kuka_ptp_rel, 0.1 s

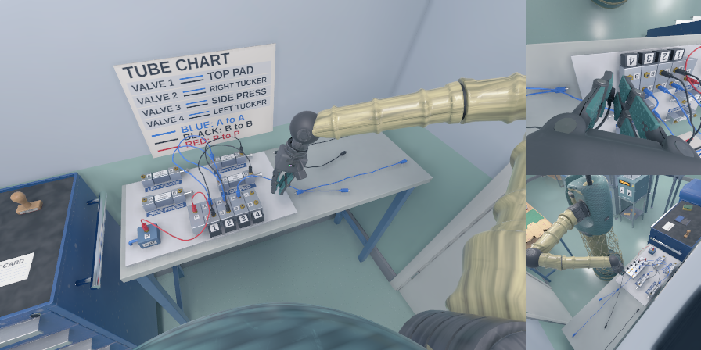R joints 111 61 53 122 -84 -54 73, 616 -237 143, 5 27 -96, 30 91 28, 14. Torso joints 765. Base. Head -18 47. Camera 126 -26 763, 65 -21 -73, -31 -95 0

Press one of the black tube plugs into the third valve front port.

PTP_REL {A1 0.17, A2 -2.98, A3 -0.77, A4 3.43, A5 -7.58, A6 -1.51, A7 6.23}
GRIP(0.0)
SET_torso({t1 1.1})
